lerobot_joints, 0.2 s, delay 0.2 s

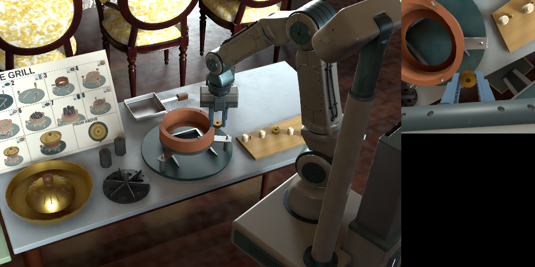R joints -16 8 -14 127 2 45 -135, 422 15 158, 0 -1 -100, -70 -72 1, 26. Torso joints 481. Base. Camera -508 1067 1259, 53 -56 -63, -71 -71 3
{"j1.pos": -16.1, "j2.pos": 8.0, "j3.pos": -14.3, "j4.pos": 127.4, "j5.pos": 2.1, "j6.pos": 45.0, "j7.pos": -135.4, "grip.pos": 24, "t1.pos": 481.2, "forward.pos": 0.0, "left.pos": 0.0, "turn_left.pos": 0.0}

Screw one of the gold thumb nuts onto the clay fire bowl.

{"j1.pos": -24.1, "j2.pos": 14.9, "j3.pos": -11.7, "j4.pos": 118.1, "j5.pos": 3.9, "j6.pos": 47.4, "j7.pos": -142.2, "grip.pos": 0, "t1.pos": 481.5, "forward.pos": 0.0, "left.pos": 0.0, "turn_left.pos": 0.0}
